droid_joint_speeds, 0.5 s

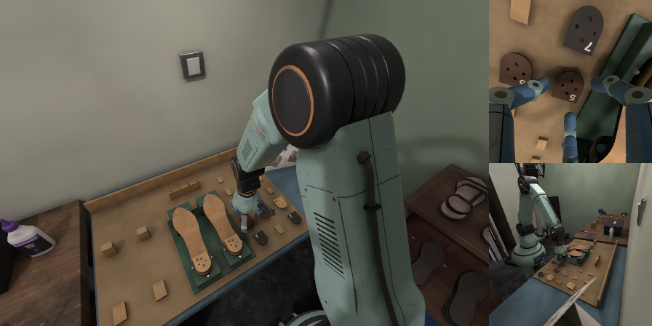R joints 6 19 124 2 30 -88, 375 -42 50, -1 0 -100, 17 98 0, 59, tips 0 -37 147, 33 19 146, -32 18 146. Torso joints 280. Base. Camera 43 167 676, 63 -38 -68, -52 -86 0

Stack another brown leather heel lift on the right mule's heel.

[0.00, 0.09, 0.01, 0.01, -0.10, -0.01, 0.59, 0.000, 0.000, 0.000, 0.000, 0.000, 0.000, 0.000, 0.000, 0.000, 0.000, 0.000, 0.000, 0.000]
